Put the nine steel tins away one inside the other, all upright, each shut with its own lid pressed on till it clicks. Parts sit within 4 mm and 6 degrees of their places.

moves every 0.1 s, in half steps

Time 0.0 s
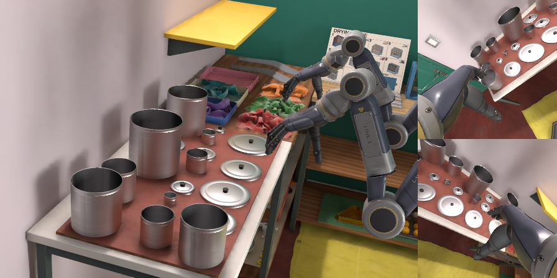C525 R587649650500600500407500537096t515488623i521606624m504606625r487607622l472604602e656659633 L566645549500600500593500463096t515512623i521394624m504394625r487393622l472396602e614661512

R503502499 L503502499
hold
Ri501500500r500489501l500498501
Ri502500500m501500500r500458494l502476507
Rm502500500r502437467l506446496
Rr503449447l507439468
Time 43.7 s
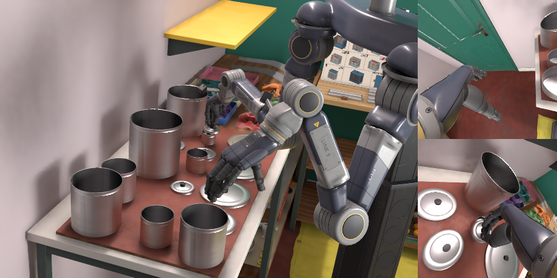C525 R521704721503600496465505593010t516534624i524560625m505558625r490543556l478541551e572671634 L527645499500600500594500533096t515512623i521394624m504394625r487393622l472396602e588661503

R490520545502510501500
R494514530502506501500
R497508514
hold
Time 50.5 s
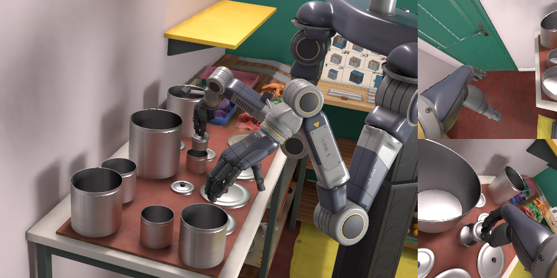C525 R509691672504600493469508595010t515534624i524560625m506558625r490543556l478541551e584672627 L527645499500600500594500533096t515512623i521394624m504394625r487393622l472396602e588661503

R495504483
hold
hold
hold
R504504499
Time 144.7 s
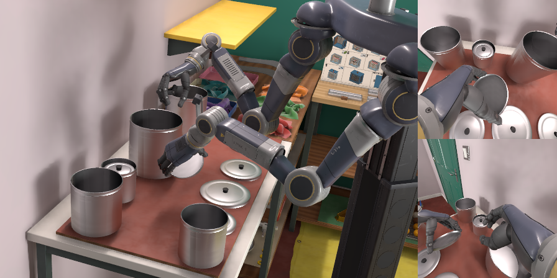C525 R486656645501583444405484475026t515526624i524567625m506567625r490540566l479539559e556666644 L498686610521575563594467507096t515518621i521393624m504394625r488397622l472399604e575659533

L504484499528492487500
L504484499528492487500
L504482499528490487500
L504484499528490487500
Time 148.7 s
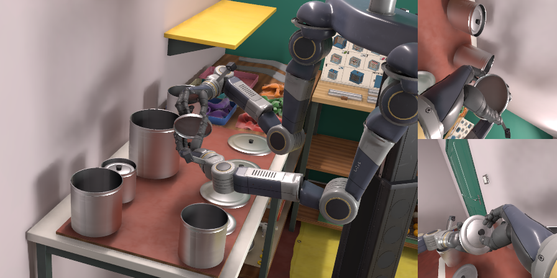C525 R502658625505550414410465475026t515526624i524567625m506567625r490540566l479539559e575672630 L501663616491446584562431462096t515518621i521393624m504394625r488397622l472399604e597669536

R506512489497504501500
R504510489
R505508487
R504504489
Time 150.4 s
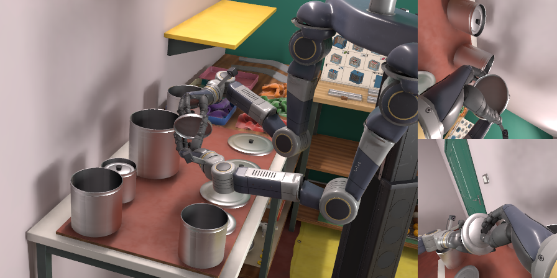C525 R502661622503550413410464476013t515531625i524559626m507559626r490540566l479539559e580672628 L501663616491446584562431462096t515518621i521393624m504394625r487397622l472399604e597669536

Rt501514496i499497498m499497498r500500497l501500497
hold
Rt501511497i499495499m500495498r500500497l501500497
Rm500495498r500500497l500500498
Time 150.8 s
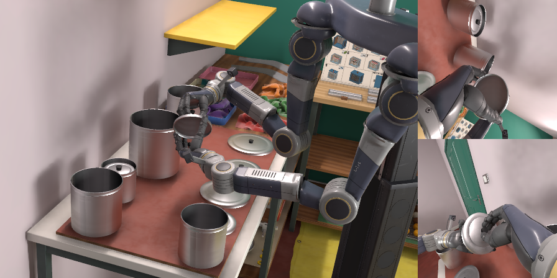C525 R502661622503550413410464476011t515534624i524561625m506560625r490540563l479539556e580672628 L501663616491446584562431462096t515518621i521393624m504394625r488397622l472399604e597669536

Rt501509497i499494498l500500498
Rr500500497l500500498
Lt497488503i499511503
Rt501508498i499496499m500497499
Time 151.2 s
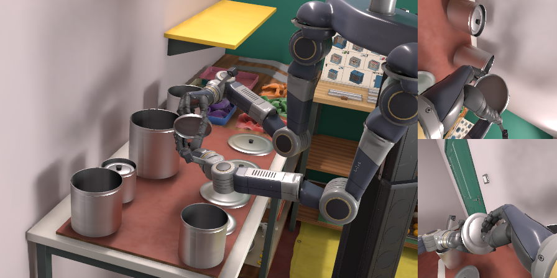C525 R502661622503550413410464476011t515533624i524560625m506560625r490540559l479539554e580672628 L501663616491446584562431462096t515518621i521393624m504394625r488397622l472399604e597669536

Rt500503500i500499500m500499500r500500501
Rt500499500i500501500m500501500l500500501
Rt500498500i500502500m500503500
Rt500498500i500504500m500504500
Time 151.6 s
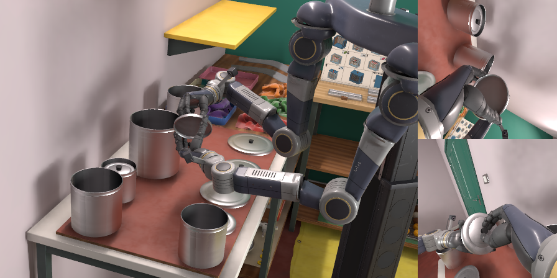C525 R502661622503550413410464476015t515531624i524561625m506562625r490540560l479539554e580672628 L501663616491446584562431462096t514518621i521394624m504394625r488397622l472399604e597669536

Ri500503500m500503500
hold
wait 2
R503502497t500500499
R504502495501502503500
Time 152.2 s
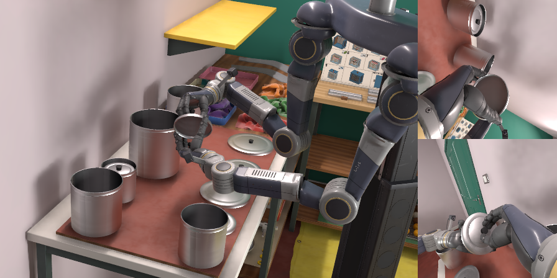C525 R502661621503550413410464476018t515530624i524564625m506564625r490540560l479539555e580672627 L501663616491446584562431462096t514518621i521394624m504394626r488397622l472399604e597669536

hold
hold
hold
Rt500503500i500496500m500496500r500501506l500500505
Lt500487503
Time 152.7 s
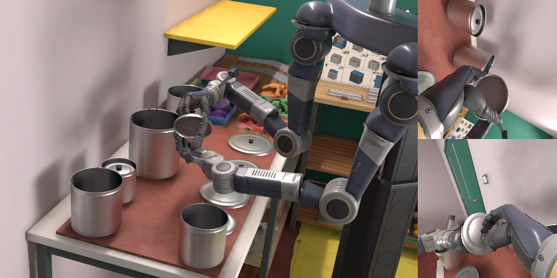C525 R502661621502550413410464477016t515531624i524562625m506562625r490540563l479539557e580672627 L501663616491446584562431462096t514518621i521394624m504394626r488397622l472399604e597669536

R503500497i500496500m500496500
Rt501498500i500495500m500496500
Ri500497500m500495500
Rt501503499i499499499m500499499r500500499
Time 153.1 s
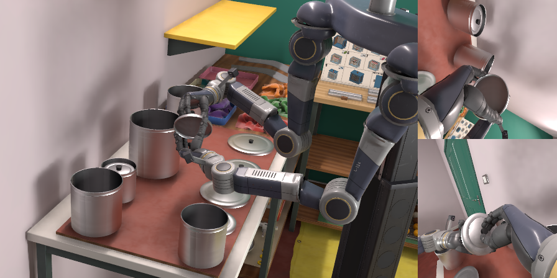C525 R502661621502550413410464477014t515529624i524559626m506558626r490541566l479539559e580672627 L501663616491446584562431462096t516518621i521394624m504394626r488397622l472399604e597669536

Rt501509498i499498498m500498498r500500497l500500498
Rt501511498i499497499m500498498l501500497
Rt501509498i499496499m500496498r500500497
R503500499t501507498r500500497l501501497
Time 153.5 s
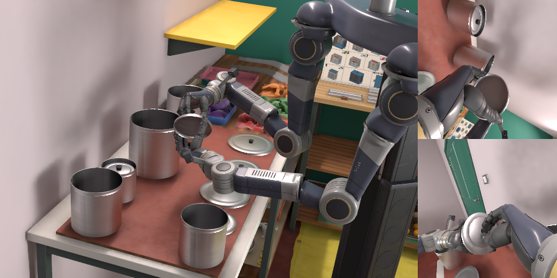C525 R502661621502550413410464477012t515533624i524560625m506559625r491541563l479539557e580672627 L501663615491446584562431462096t516518621i521394624m504394626r488397622l472399604e597669536

Ri499495498
Rr499500497l500500498
Rr499500497l500500498 Lt497488503m501506501
hold
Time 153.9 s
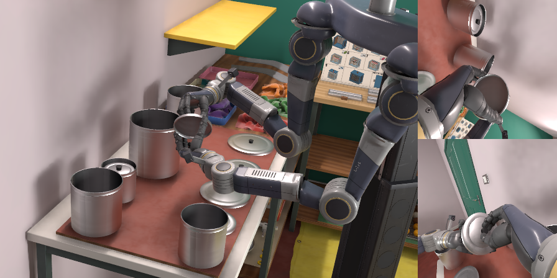C525 R502661621502550413410464477012t515532624i523559625m506559624r490541559l479540554e580672627 L501663616491446584562431462096t516518621i521394624m504394626r488397622l472399604e597669536

Rt501508498r500501497l500501498
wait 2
Ri500497499r500501499l500501499 Lt499494502i499505502m501503501r501502500
Lt501500500i500499500m499500500r500500501
Lt500501499i500498499m500498499r500498500l500498499
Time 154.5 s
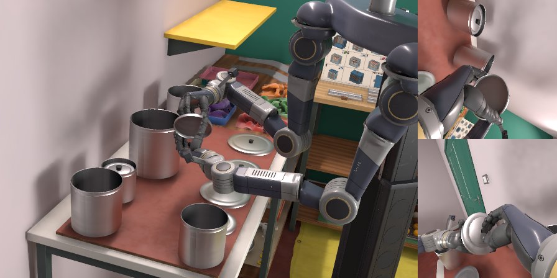C525 R502661621502550413410464477012t515532624i524559625m506559624r490542557l478542552e580672627 L501663616491446584562431462096t516519620i521394624m504394626r488397622l472399604e597669536

Ri499496499r500501499l500500499 Lt500504498i500497499m500497498r500497500l500497498
Lt499505497i500496498m500496497r500496499l500496497
Lt500506496i500490495m500492495r500491495l500491494
Lt500508494i500484489m500489492r500483489l499485489
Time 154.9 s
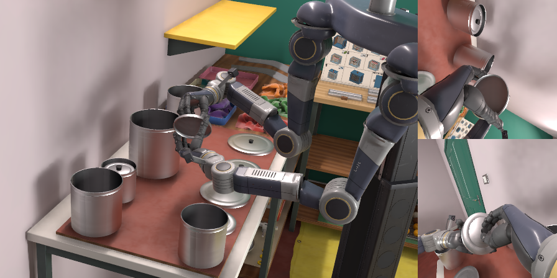C525 R502661621502550413410464477011t515532624i524559625m506559624r490543556l478542551e580672627 L501663616491446584562431462096t515524618i521392623m504390623r488393621l472396602e597669536

Li500486490m500490493r500485490
Lt497503497i500491493m500492494l500493493
Lt498500499i500497497
L503502497t500499500
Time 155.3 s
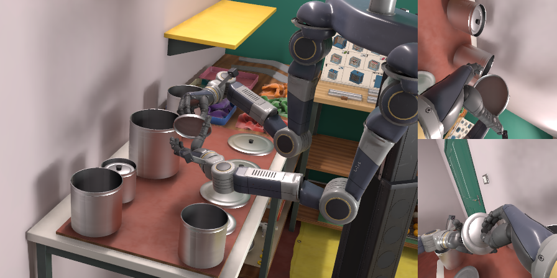C525 R502661621502550413410464477011t515532624i524559625m506559624r490543556l478542551e580672627 L501663616491446584562431462096t514530613i521376613m504378614r487377611l472383592e597669536

L504502495i500501500l499497497
L503506491t501500500
L504510482
L506514479
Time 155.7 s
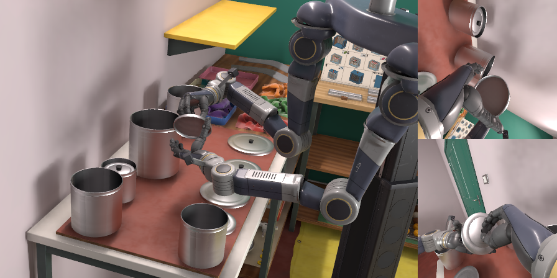C525 R502661621502550413410464477011t515532624i524559625m506559624r490543556l478542551e580672627 L501664614491446584562431462096t515529613i521377613m504377614r487376611l471382591e597669536

L506514477
L506514479
Rt500508498m500497499 L504510482
L504506489
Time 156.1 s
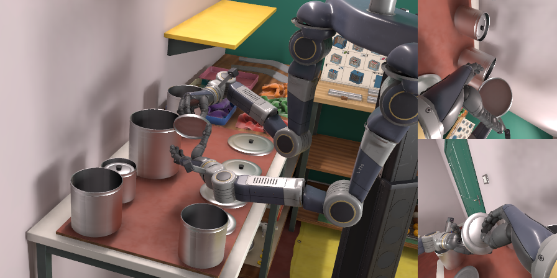C525 R502661621502550413410464477011t515532624i524559625m506559624r490543556l478542551e580672627 L501667609491446584562431462096t515529613i521377613m504377614r487376611l471381591e599670535

L504504495
hold
hold
hold
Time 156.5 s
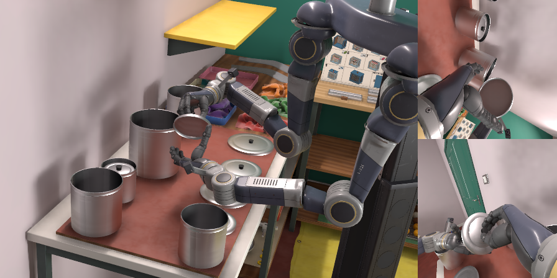C525 R502661621502550413410464477011t515532624i524559625m506559625r490543556l478542551e580672627 L501668609491446584562431462096t515529613i521377613m504377614r487376611l471381591e599670534

R501500498502500501500 L503496491497500501500
R498500499504502499500 L505492481490500503500
R496500499507502498500 L506490470484502503500
R493502495511504498500 L507486462480504503500
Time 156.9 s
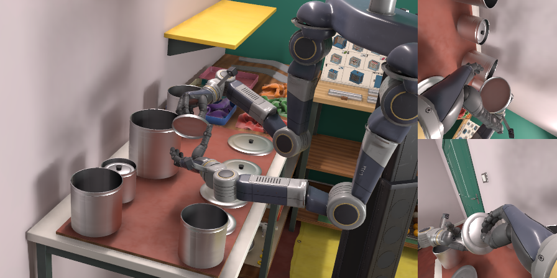C525 R501661621501553415409465477011t515532624i524559625m506559625r490543556l478542551e580672627 L502666605493453588562429467096t515529613i521377613m504377614r487376611l471381591e600670533

R487502495516504497500 L507482451473504505500
R482504496518506496500 L508480443468504506500
R479504494521508495500 L509482439468506506500
R474506495524508494500 L510482438468506506500
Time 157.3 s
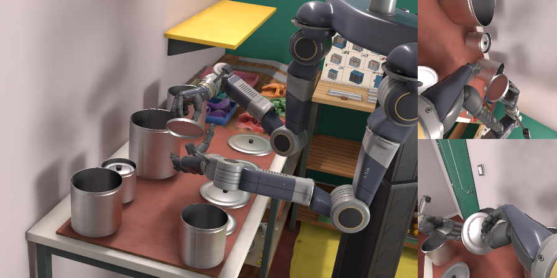C525 R496662621500565424407472476011t515532624i524559625m506559625r490543556l478542551e578672629 L503663593497475597564425482096t515529613i521377613m504377614r487376611l471381591e601670530

R469508493525508494500 L510482436468506506500
R467510492527508495500 L510484436466506505500
R467510492527508495500 L510484438468506507500
R466510494525508494500 L512484438468506507500
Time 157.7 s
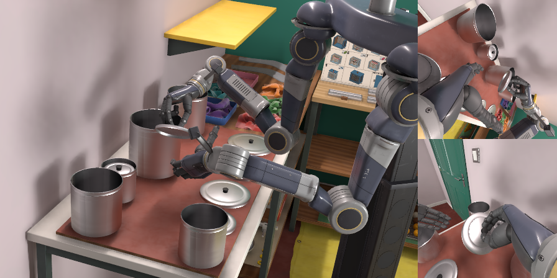C525 R488665620499579439404482477011t515532624i524559625m506559625r490543556l478542551e573672631 L505660579501500600567426499096t515529613i521377613m504377614r487376611l471381591e598670528

R467512492525508494500 L512486436468506506500
R465514492525508494500 L513486435468506506500
R461514490525508494500 L514486433468506507500
R461516490527508495500 L512486432466508507500
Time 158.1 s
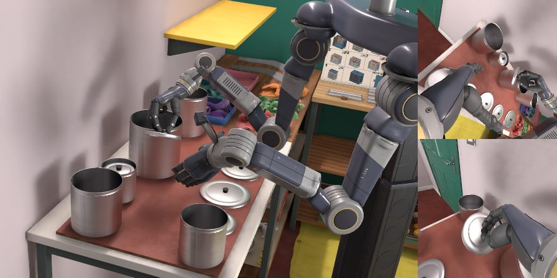C525 R479668619501589455402491480011t515532624i524559625m506559625r490543556l478542551e566670632 L507658564504524597570430515096t515529613i521377613m504377614r487376611l471381591e593668525

R459518490527508495500e466490513 L514486433466508505500
R457518489525508494500 L515486433468506506500
R457520489525510494500 L515488433468506506500
R456522486525508494500 L515490433468506506500
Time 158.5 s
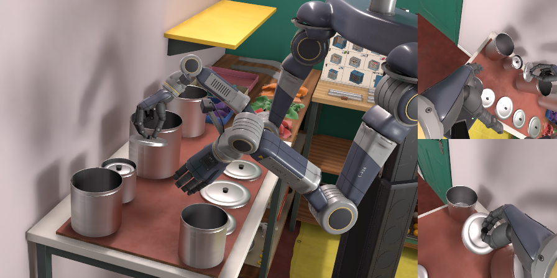C525 R471672618503596471401498484011t515532624i524559625m506559625r490543556l478542551e559668634 L510656551506545589573437527096t515529613i521377613m504377614r487376611l471381591e588666520

R452526487525508494500 L518492432468506506500
R449532488525508496500 L521492431466506505500
R450538491525508496500 L521494429466506505500
R451540493520506497500 L521494429468506506500
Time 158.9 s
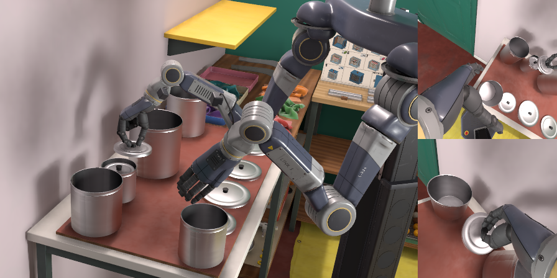C525 R458681617507599491401506491011t515532624i524559625m506559625r490543556l478542551e550665634 L514655533507568573577450540096t515529613i521377613m504377614r487376611l471381591e585664515

R459542496513504498500 L523496430468506506500
R469542497509504499500t501508498m500498500 L526494428466506505500
R479536499506502500500 L529494425466506505500e501492467
R485528499 L529496425468504506500
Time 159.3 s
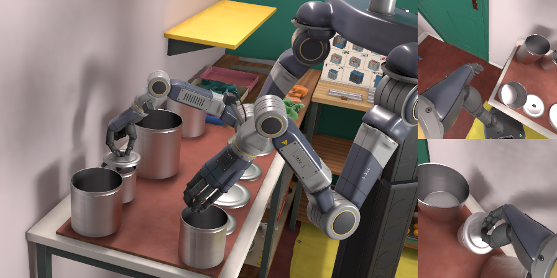C525 R451689617508600497401508494011t515533624i524559625m506560626r490543556l478542551e546663633 L519654517506584553581464547096t515529613i521377613m504377614r487376611l471381591e586663510

R490520499502500501500m500496498 L531496424468504506500
R494512498 L534498423466506505500
R501506498 L537498422466506505500
R503502499 L538498422468504506500
